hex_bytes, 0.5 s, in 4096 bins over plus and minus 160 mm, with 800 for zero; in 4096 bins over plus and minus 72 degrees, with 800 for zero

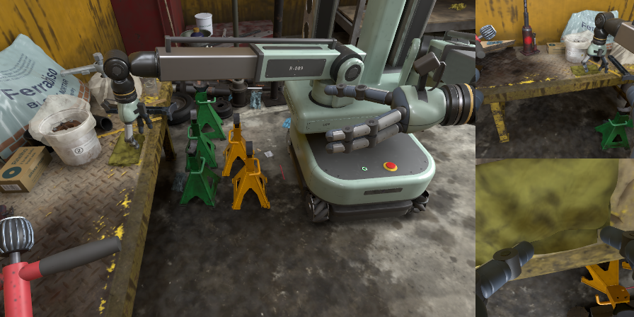R -333 547 694, -5 100 2, 10 -1 100, 71, tips 0 -28 145, 12 48 146, -12 74 146. L 147 265 388, -96 18 20, 20 0 98, 126, tips 0 75 145, 12 -74 147, -12 -74 147. Camera 1024, -3 68 73, 100 4 0

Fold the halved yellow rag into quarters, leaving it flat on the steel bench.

8067C88148DF7DF80C6EB800800800800800800800800800800800800800800800000800800800800800800800800800
